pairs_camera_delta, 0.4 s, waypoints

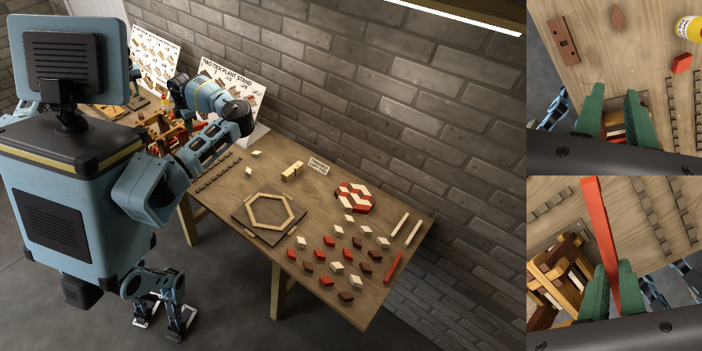R -306 -193 1366, 1 67 74, 53 62 -57, 11. L -603 -390 1537, 0 68 74, 94 -25 24, 22. Base. Camera 1076, 0 -67 -74

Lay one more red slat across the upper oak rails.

R: position x=-91 y=-26 z=+23 rotation rx=+0.2 ry=-8.4 rz=-8.7 grip=-11 | L: position x=+0 y=+0 z=-1 rotation rx=+0.1 ry=+0.1 rz=+0.0
